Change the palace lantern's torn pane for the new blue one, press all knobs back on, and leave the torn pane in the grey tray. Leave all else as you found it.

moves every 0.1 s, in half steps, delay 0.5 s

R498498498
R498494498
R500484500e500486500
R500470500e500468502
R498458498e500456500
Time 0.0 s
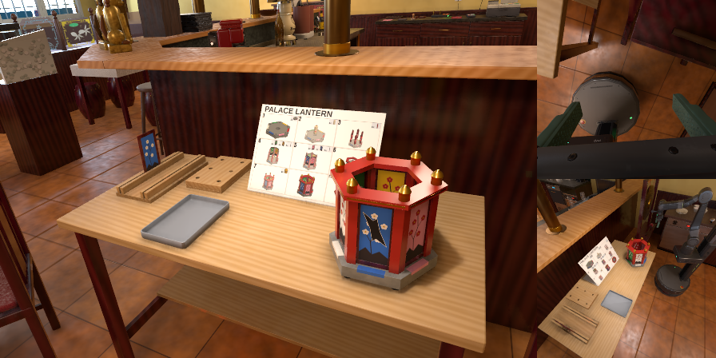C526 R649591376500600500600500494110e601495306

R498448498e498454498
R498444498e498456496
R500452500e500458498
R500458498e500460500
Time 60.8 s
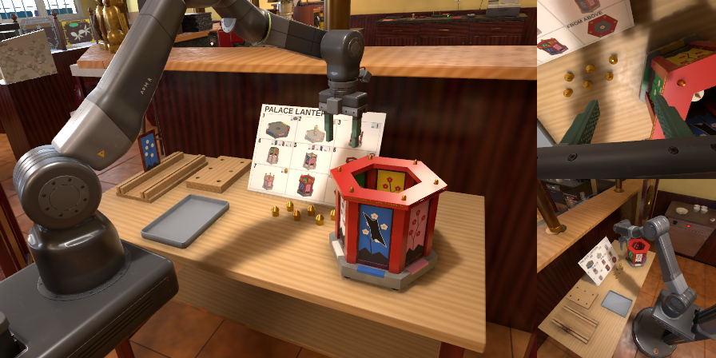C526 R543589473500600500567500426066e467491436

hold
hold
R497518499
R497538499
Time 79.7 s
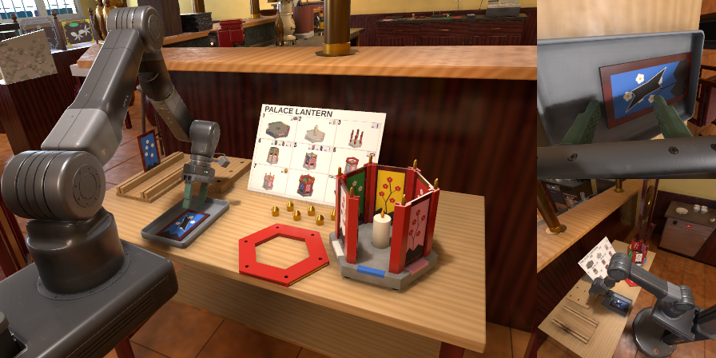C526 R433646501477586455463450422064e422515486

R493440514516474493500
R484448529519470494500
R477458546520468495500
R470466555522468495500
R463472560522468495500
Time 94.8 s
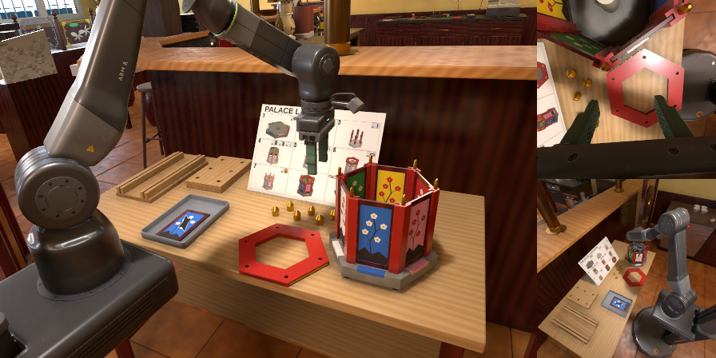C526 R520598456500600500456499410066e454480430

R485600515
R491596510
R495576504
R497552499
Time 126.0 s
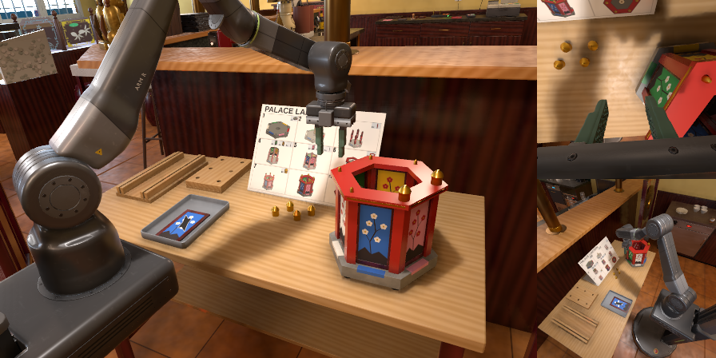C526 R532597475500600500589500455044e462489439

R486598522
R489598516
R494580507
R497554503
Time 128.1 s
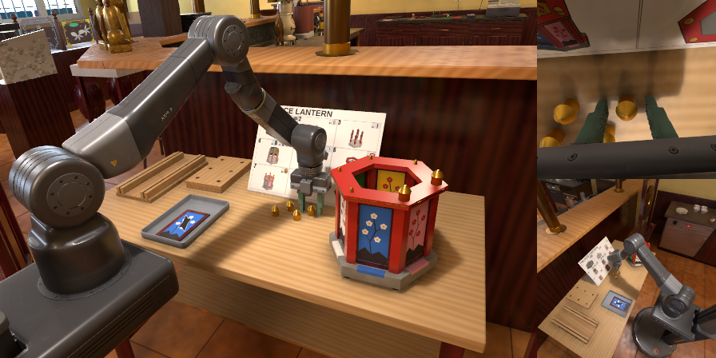C526 R523652495500600500589500455044e472522465

R499498498500500500476
hold
hold
R497498499
hold
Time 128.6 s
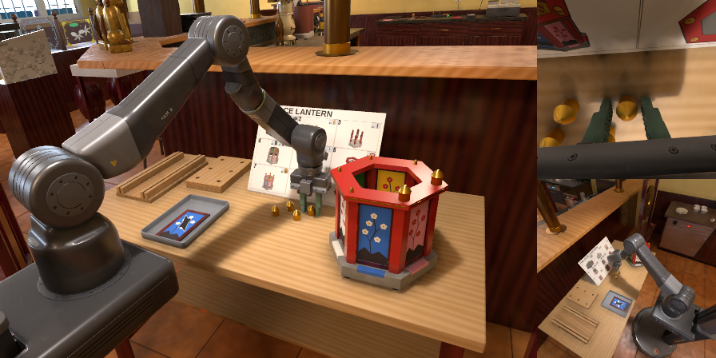C526 R523652496500600500589500455024e472522465

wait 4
R499474498
R501444497
R505412496
R509394491
R516388486
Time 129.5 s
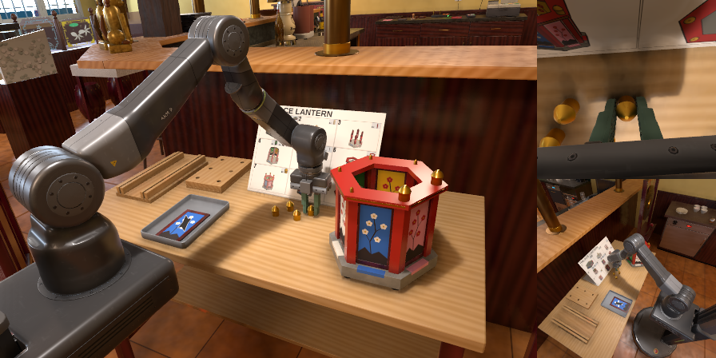C526 R523652495500600500589500455023e472522465

R522390481
R532396475
R543400468
R551408462
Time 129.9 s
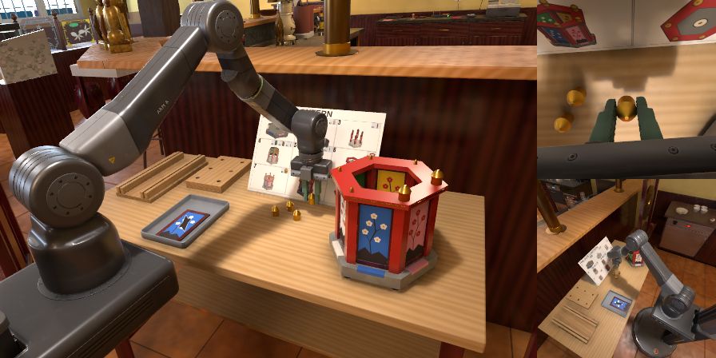C526 R524639495500600500589500455023e470515462

R559414456
R567424453
R574432449
R580442444
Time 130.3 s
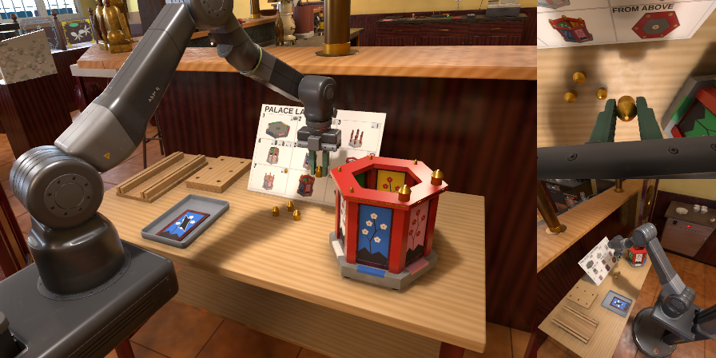C526 R530616490500600500589500455023e466502453

R583448441
R585454440
R585458440
R585460440
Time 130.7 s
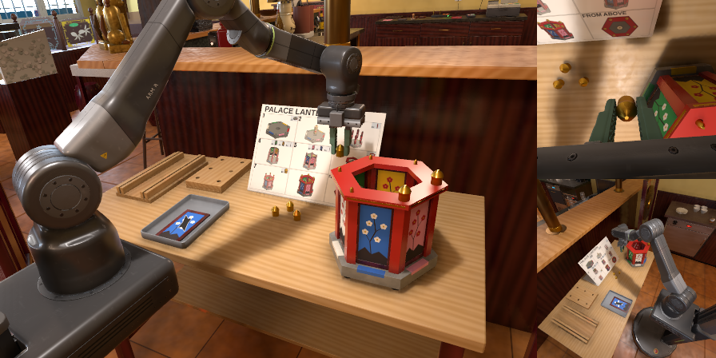C526 R543598481500600500589500455023e469497444

R581466442
R568496450
R549528463
R527546481
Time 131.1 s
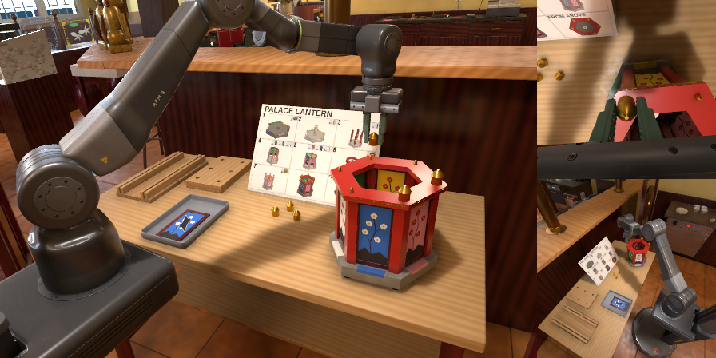C526 R562587468500600500589500455023e477501438

R507546492
R499528498
hold
hold
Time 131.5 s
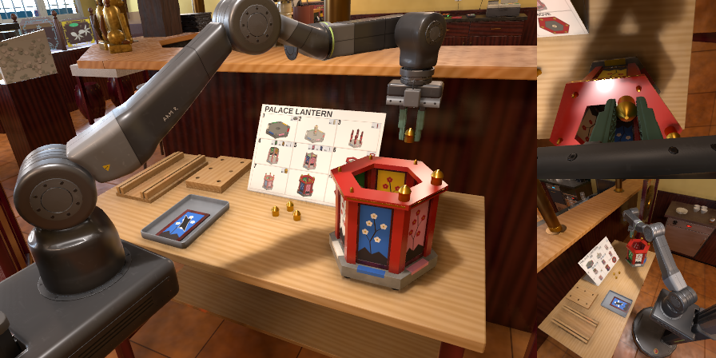C526 R578584457499600500589501455023e489512433

hold
R496504500
R497508499
R497512499
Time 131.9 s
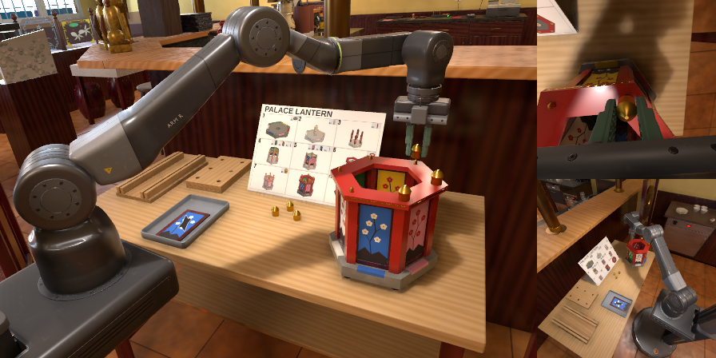C526 R581592455500600500589500455023e492518433

R497516499
R496518500
R497516499
R497508499
hold
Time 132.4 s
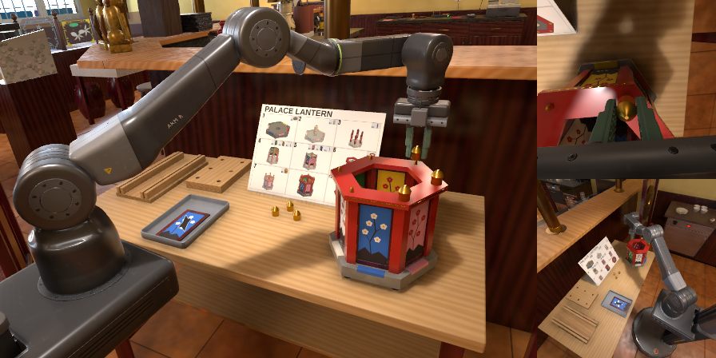C526 R581594455500600500589500455023e492518433

R496500500
R496496500
hold
hold
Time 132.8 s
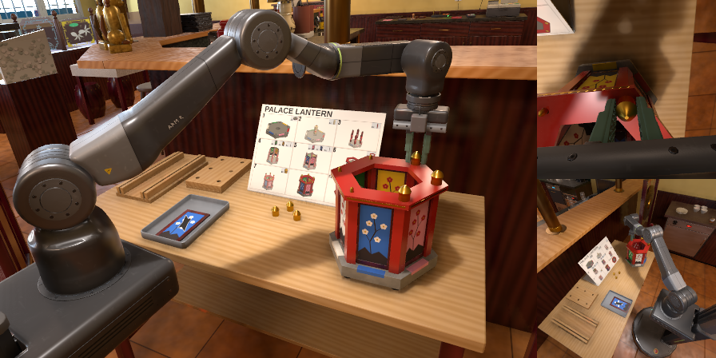C526 R581597455500600500589500455023e493519433

hold
hold
R496494500
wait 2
R495494498
hold
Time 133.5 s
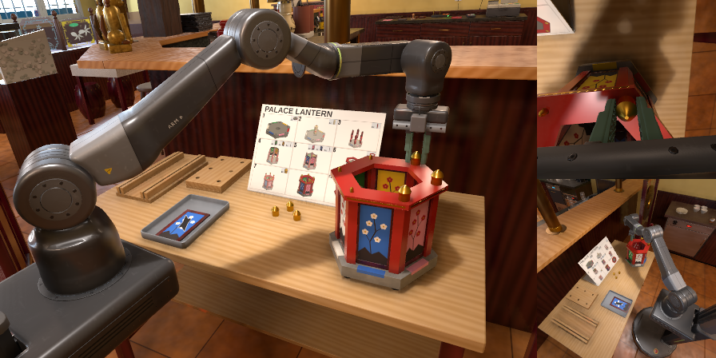C526 R581597455500600500589500455023e493519433

hold
R496498500
R496502500500500500521
hold
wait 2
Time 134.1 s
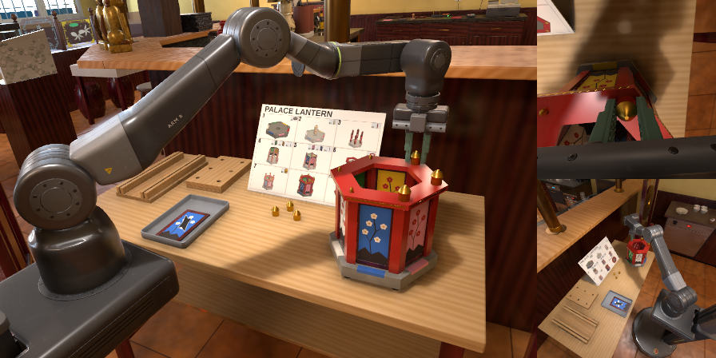C526 R581596455500600500589500455023e492518433

hold
hold
R497496499
R497480499
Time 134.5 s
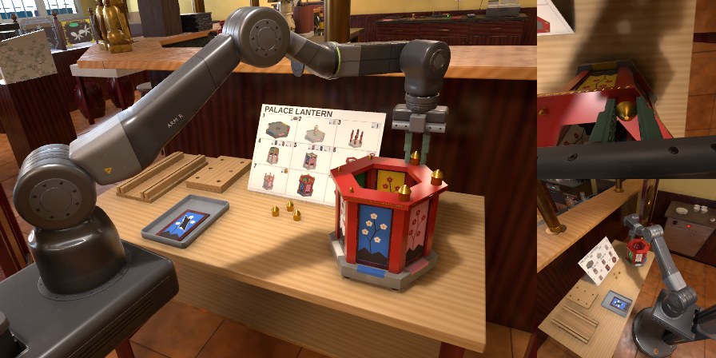C526 R581597455501600500589499455023e492518433

R497458499
R490430502
R480410509
R458424519
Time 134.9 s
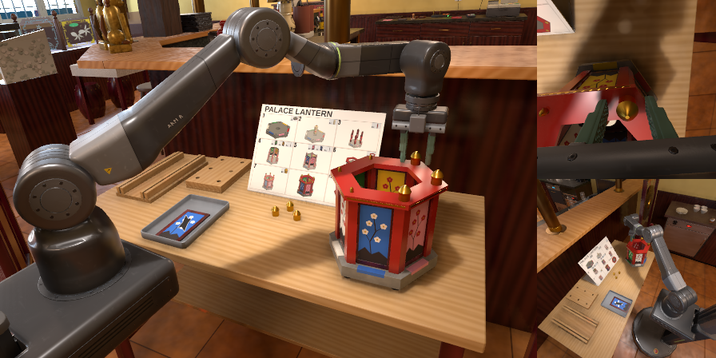C526 R581597455500600500589500455044e492519433

R436456529
R420496538
R413526541
R411546542
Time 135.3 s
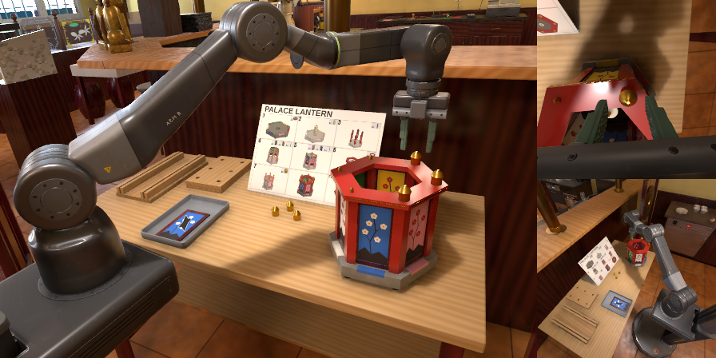C526 R579584456500600500589500455044e490514433

R414550543
R414552543
R411552542
R411552542
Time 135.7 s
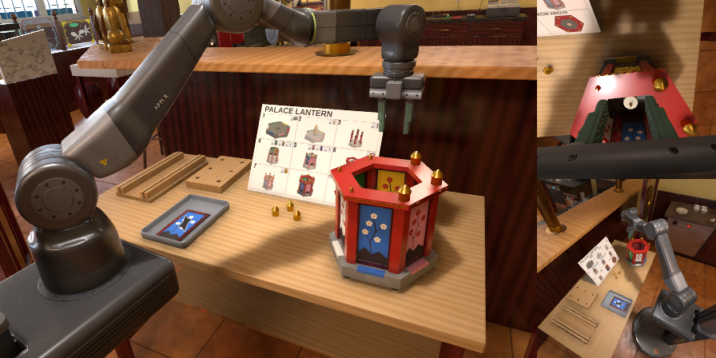C526 R566580463501600500589499455044e481503434

R413552541
R415554540
R416556538
R421564535
